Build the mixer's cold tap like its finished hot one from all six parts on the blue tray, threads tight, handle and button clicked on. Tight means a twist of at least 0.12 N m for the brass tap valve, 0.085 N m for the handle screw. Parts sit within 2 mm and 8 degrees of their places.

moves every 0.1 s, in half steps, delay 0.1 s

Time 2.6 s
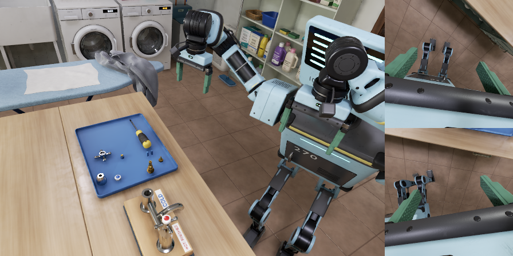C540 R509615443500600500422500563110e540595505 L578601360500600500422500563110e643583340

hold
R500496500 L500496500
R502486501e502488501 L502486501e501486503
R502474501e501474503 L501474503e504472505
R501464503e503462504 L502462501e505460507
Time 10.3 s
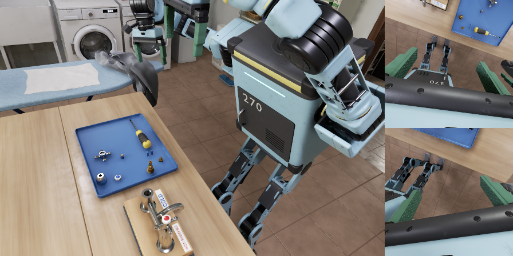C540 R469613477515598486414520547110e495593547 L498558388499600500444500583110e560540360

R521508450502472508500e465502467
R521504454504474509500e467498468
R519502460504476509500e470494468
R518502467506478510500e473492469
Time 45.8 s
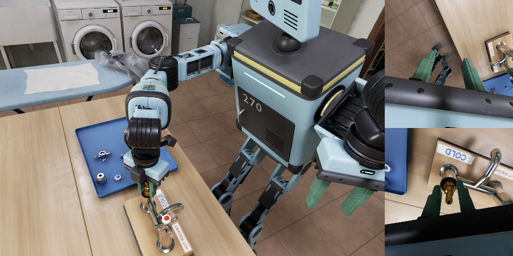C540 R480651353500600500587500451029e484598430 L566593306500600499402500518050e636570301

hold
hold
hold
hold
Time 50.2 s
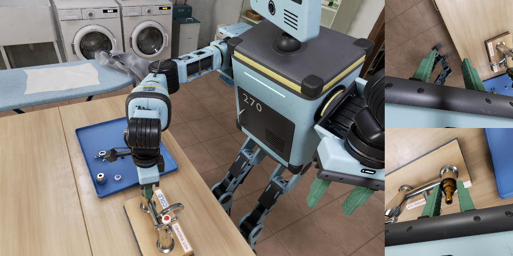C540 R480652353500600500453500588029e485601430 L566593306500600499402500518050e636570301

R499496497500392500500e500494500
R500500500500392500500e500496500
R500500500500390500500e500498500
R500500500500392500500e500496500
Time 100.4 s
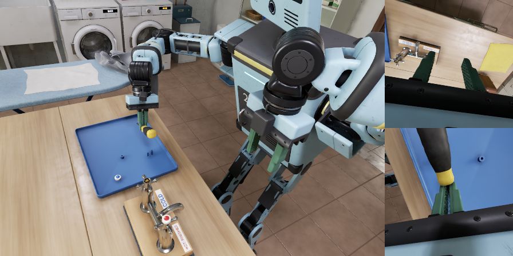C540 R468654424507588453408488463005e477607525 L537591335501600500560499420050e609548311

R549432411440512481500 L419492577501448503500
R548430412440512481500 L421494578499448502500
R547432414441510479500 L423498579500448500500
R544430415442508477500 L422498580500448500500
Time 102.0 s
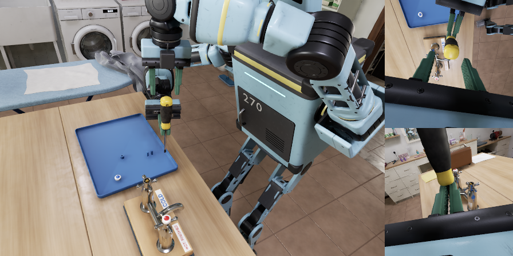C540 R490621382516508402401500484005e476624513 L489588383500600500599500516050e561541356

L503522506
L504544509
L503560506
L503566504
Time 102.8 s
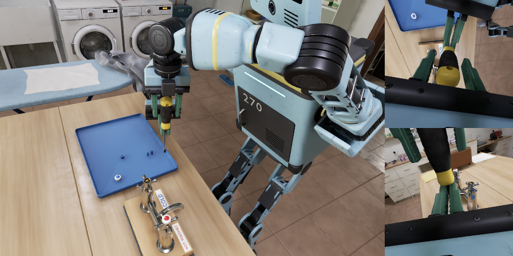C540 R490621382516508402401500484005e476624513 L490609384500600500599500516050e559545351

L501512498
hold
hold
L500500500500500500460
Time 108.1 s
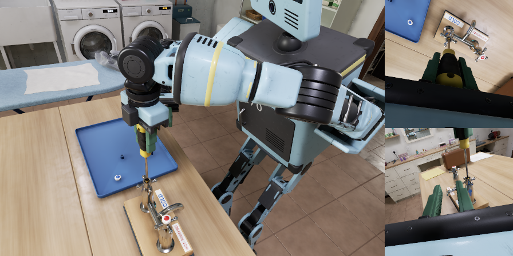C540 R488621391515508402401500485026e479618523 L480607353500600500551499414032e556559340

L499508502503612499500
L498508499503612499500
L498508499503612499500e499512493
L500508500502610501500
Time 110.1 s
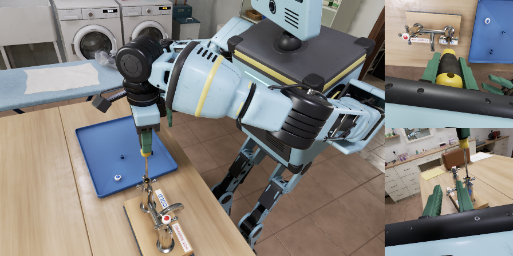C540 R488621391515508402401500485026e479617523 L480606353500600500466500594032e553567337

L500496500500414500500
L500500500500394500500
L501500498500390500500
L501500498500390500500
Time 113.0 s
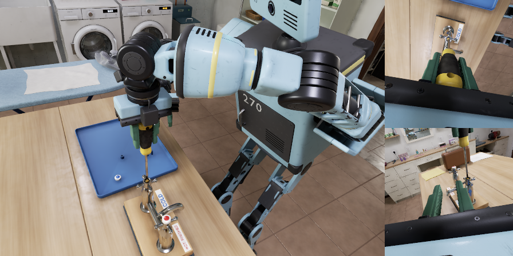C540 R488621391515508402401500485026e479618523 L480605353500600501588499548032e556553344

L501500498500508500500
L501500498500510500500
L501502498500510500500
L500504500
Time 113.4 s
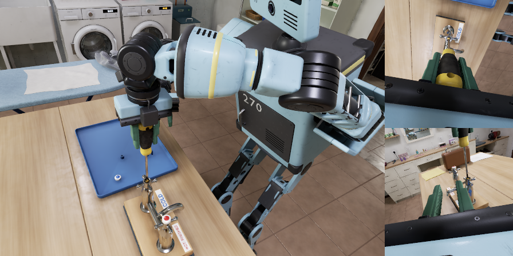C540 R488621391515508402401500485026e479618523 L480606353500600500590500543032e557553344

L500506500
L500508500
L500508500
L499508502
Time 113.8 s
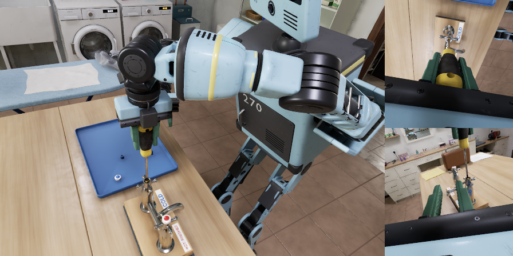C540 R488621391515508402401500485026e479618523 L480607353500600500591500541032e557554343

L499508502
hold
hold
L500508500500546500500e499502497
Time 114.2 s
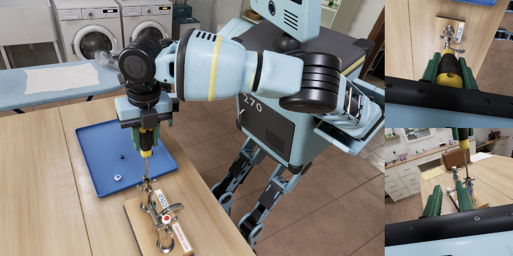C540 R488621392515508402401500485026e479618523 L480607353500600500591500541032e557554343

L500508500500590500500e500508491
L500508500501610498500e498514487
L500508500501612498500
L500508500501612498500
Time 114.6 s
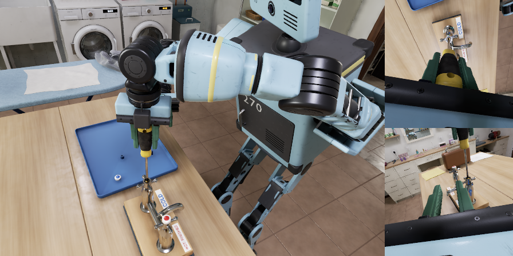C540 R488620392515508401401500485026e479617523 L480607353500600500598500480032e556555342

L500508500501610498500
L500508500500610500500
L500508500501610498500
L498506499501610498500
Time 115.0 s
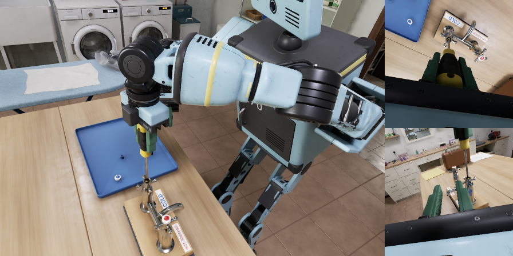C540 R488621392515508402401500485026e479617523 L480607353500600499553499415032e556559339

L498506499503610499500
L500506500503612499500
L500506500502610501500
L500506500500610500500e498508495
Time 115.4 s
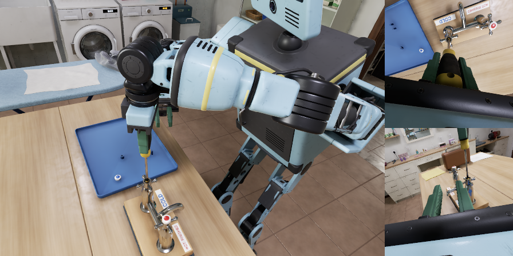C540 R488621391515508402401500485026e479617523 L480607353500600499474500403032e555562338

L498506499501610498500e497508496
L500506500501612498500
L500506500501612498500
L500506500500610500500
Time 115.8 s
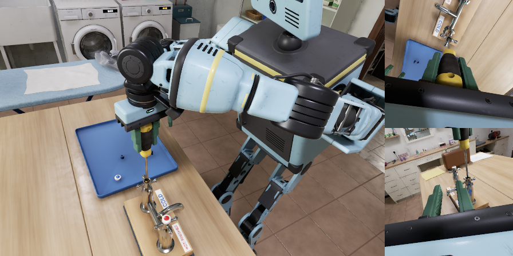C540 R488621392515508402401500485026e479617523 L480607353500600499417500444032e555563338

L500506500501610498500
L500506500501610498500
L500506500501612498500
L503506499501610498500
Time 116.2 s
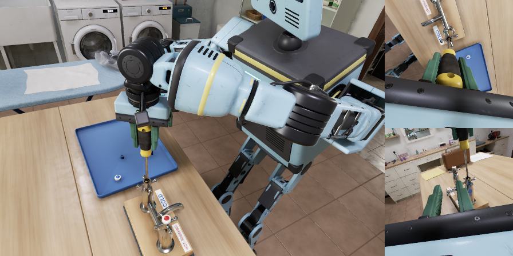C540 R488621392515508402401500485026e479617523 L480607353500600499405500531032e554566336

L503506499501610498500
L503506499501612498500
L500506500501602498500e498504499
L500500500501566498500
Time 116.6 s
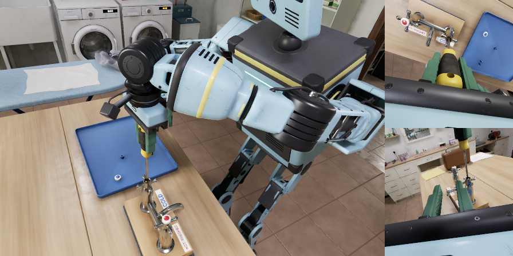C540 R488621391515508402401500485026e479617523 L480607353499600500457500590032e554568335

L500494500
L497488501
L498486499500494500500
L500492500500456500500
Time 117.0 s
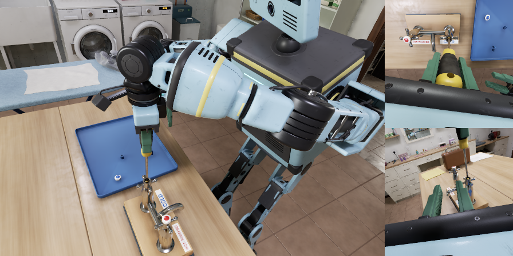C540 R488621391515508402401500485026e478617523 L480606353500600500475500597032e554567337

L500496500500414500500
L499500502500394500500
L499500502500390500500
L500500500498390499500
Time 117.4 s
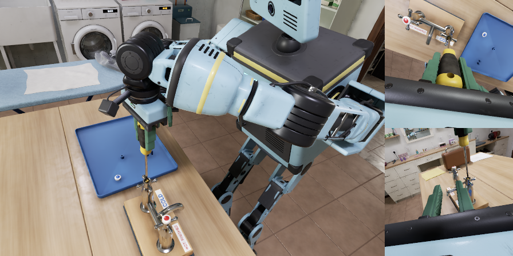C540 R488621391515508402401500485026e478618523 L480605353500600500423500564032e554566337

L500500500500390500500
L500500500500390500500
L501500498500390500500e505484503
L500498500500390500500
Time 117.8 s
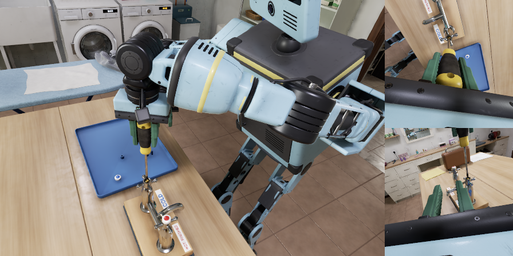C540 R488621391515508402401500485026e478618523 L480605353500600500400500498032e554565338

L500498500499392502500
L500504500500390500500
L500500500500390500500
L500498500500390500500
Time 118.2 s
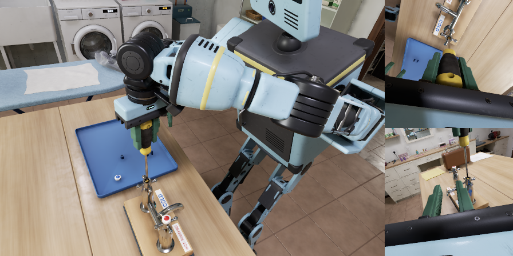C540 R488621391515508402401500485026e479617523 L480605353500600500440500420032e555562338

L500498500500390500500
L500498500500392500500
L500498500498390499500e505482512
L500500500498390499500
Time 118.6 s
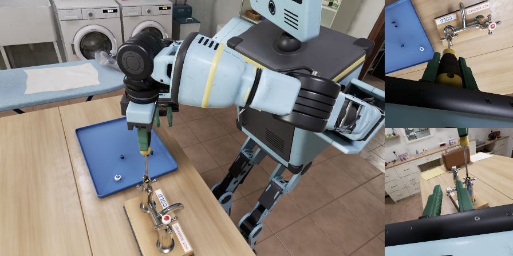C540 R488621391515508402401500485026e479617523 L480605352500600500517500401032e555559340

L499500502500390500500
L500500500500390500500
L501498498500390500500
L500498500500390500500
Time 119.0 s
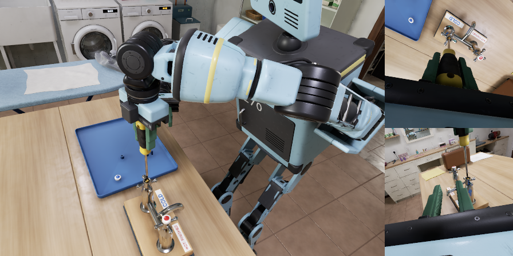C540 R488621391515508402401500485026e479617523 L480605353500600500583500445032e556556342

L500500500500390500500
L500500500500390500500e504482514
L502500501500398500500
L500498500498436499500
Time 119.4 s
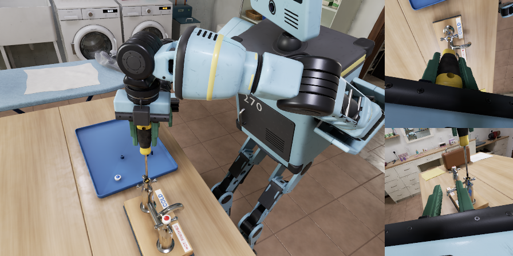C540 R488621391515508402401500485026e479617523 L480605353500600500597500523032e557553344

L500500500
L500500500500496500500
hold
hold
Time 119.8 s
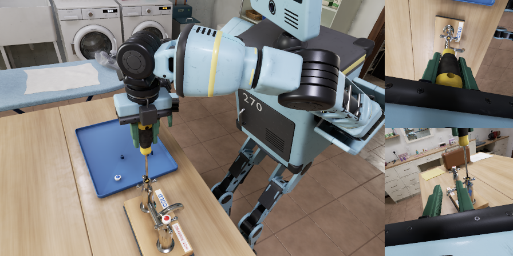C540 R488621391515508402401500485026e479617523 L480605353500600500591500541032e556553345

hold
L500502500500506500500
L500504500500510500500
L500506500
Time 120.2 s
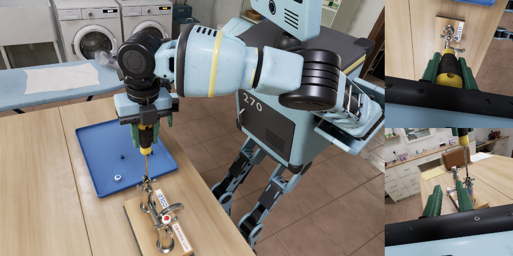C540 R488621391515508402401500485026e479617523 L480605353500600500592500539032e556553344

L499508502
L499508502
L500508500
L501508498
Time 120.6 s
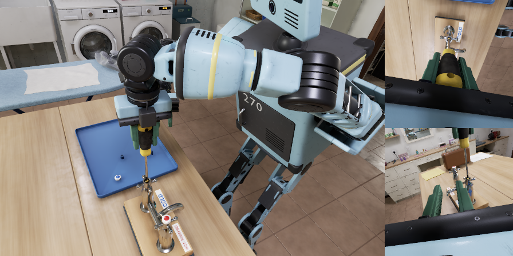C540 R488621391515508402401500485026e479617523 L480607353500600500593500537032e556554344

L500510500
hold
hold
hold
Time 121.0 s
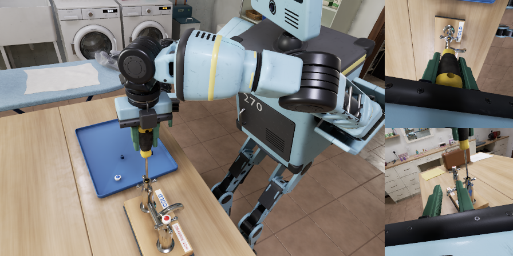C540 R488621391515508402401500485026e479617523 L480607353500600499593500537032e556554344

L498506499500546500500
L500508500500592500500
L500508500500610500500
L499508502500610500500
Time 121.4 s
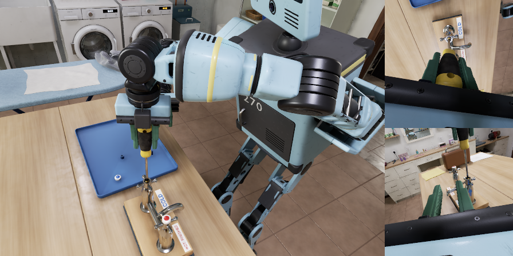C540 R488621392515508402401500485026e479617523 L480607353500600499599500485032e556556342

L498508499501610498500
L498508499501612498500
L498508499503612499500
L500506500502612501500e499512490
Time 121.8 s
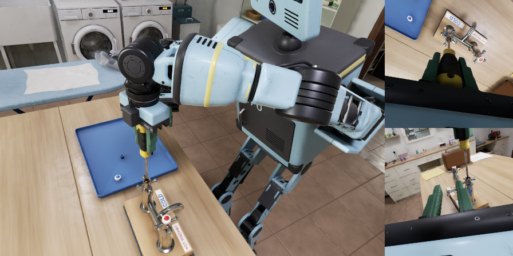C540 R488621392515508402401500485026e479617523 L480607353500600499558499418032e556559340

L500506500502612501500e498510492
L499508502500612500500e499514490
L499508502500610500500e496514491
L498508499501612498500e498514492
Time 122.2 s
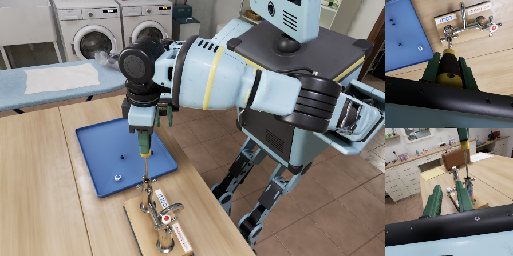C540 R488620392515508401401500485026e479617523 L480607353500600499480499402032e555561338

L500508500501612498500
L500508500501610498500
L501508498501610498500
L501508498501610498500
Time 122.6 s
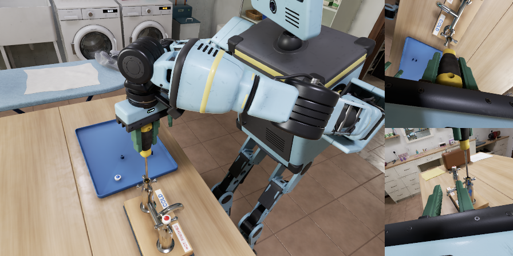C540 R488621392515508402401500485026e479617523 L480607353500600500415500447032e555564337

L500508500501610498500
L500508500501610498500
L500508500500612500500
L500508500500612500500
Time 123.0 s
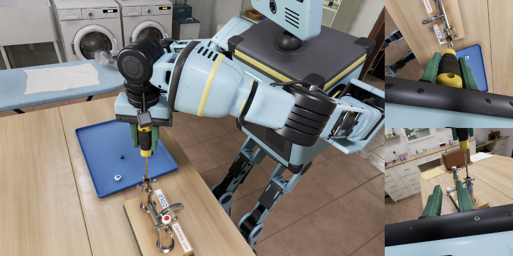C540 R488621392515508402401500485026e479617523 L480607353500600500403500526032e554566336

L500508500501610498500
L500508500501610498500
L498508499501612498500e501506498
L498508499501604498500
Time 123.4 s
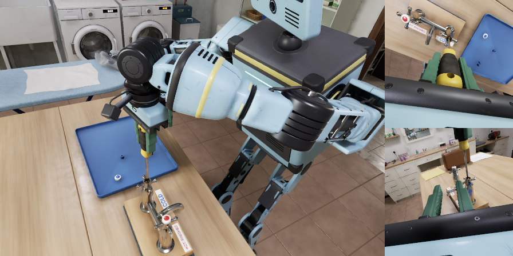C540 R488621391515508401401500485026e479617523 L480608353500600500453500588032e554568336

L498502499500564500500
L500498500500526500500
L500490500
L500484500500492500500
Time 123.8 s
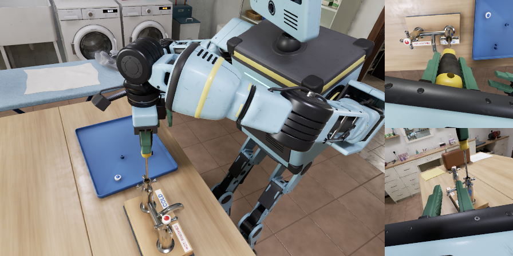C540 R488621391515508402401500485026e479617523 L480607353501600500480500598032e553568336

L502486501500454500500
L502496501500414500500
L500500500500394500500
L498500499500392500500
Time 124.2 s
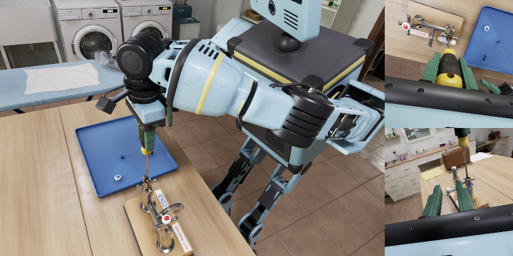C540 R488621391515508402401500485026e479617523 L480605353501600500433501575032e554566337

L497500501500392500500
L499500502500390500500
L500500500499390502500e506486501
L501500498499390502500e507484499
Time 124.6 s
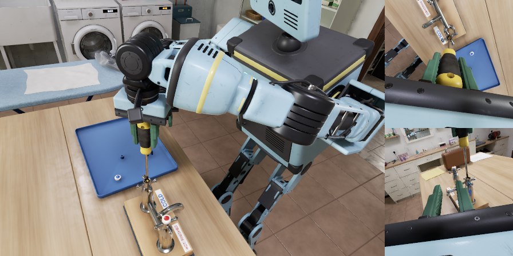C540 R488621391515508402401500485026e479617523 L480605353500600500400500503032e554565337

L503500499500390500500e506486501
L500502500500390500500e502490501
L500498500500390500500e504488505
L500500500500390500500
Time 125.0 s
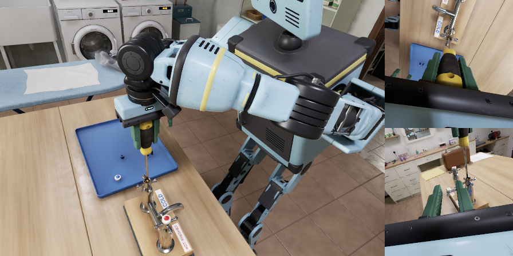C540 R488621391515508402401500485026e479617523 L480605353500600500422500437032e555563338

L500500500500390500500
L500498500500390500500
L498498499500390500500
L500500500499392502500
